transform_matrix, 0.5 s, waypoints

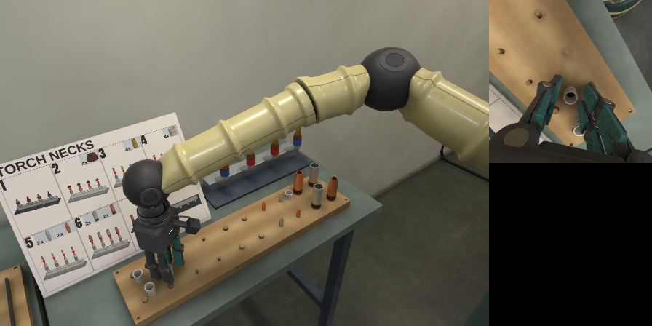R 567 444 28, 0 0 -100, -76 65 0, 36. Camera 55 452 643, 76 -29 -58, -37 -93 -2
matrix: -0.655 -0.756 -0.003 0.567 -0.756 0.655 -0.003 0.444 0.004 0.000 -1.000 0.028; gripper: 0.036

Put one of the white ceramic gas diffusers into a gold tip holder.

gripper: 0.010
